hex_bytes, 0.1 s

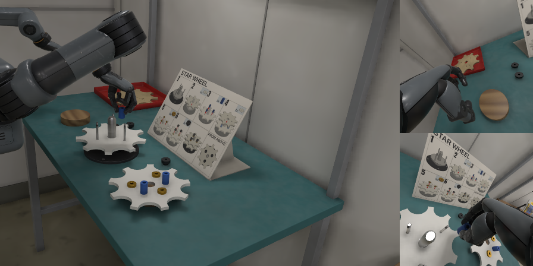R -222 487 1229, 0 100 -2, 100 0 9, 12, tips 16 33 123, 25 61 125, 6 62 124, -13 42 57. L -515 471 1536, 12 99 -7, -53 1 -85, 21, tips 17 -20 108, 26 -72 109, 6 -44 74, -13 -40 66. Base. Camera 1539, 4 41 91, 100 -9 0

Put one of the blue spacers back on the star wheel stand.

95679F7D97F6804724FFE800800800800800800800800800800800800800800800800800800C80800800800800800800800800800800800800800800800
